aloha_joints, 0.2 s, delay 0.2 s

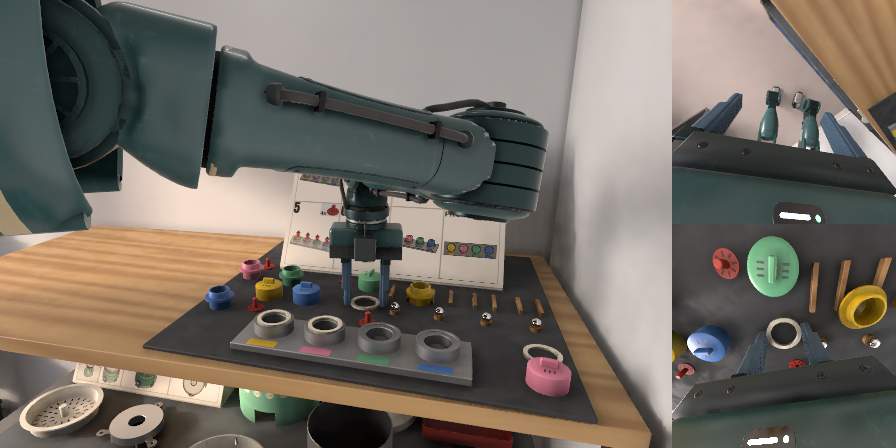R joints 2 78 -10 91 -102 82 -154, 371 -536 841, 1 0 -100, -38 -92 0, 46. L joints 98 37 -79 111 -78 103 -105, 398 124 1057, 0 0 -100, 0 -100 0, 110. Torso joints 381. Base. Camera -245 -308 1141, 93 -27 -26, -28 -96 -1
[1.710, 0.651, -1.375, 1.934, -1.364, 1.790, -1.825, 1.00, 0.031, 1.369, -0.166, 1.590, -1.776, 1.437, -2.696, 0.41, 0.381, 0.000, 0.000, 0.000]

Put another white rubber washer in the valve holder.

[1.712, 0.652, -1.373, 1.932, -1.361, 1.792, -1.826, 1.00, -0.177, 1.698, -0.196, 1.679, -1.480, 1.185, -2.664, 0.33, 0.379, 0.000, 0.000, 0.000]
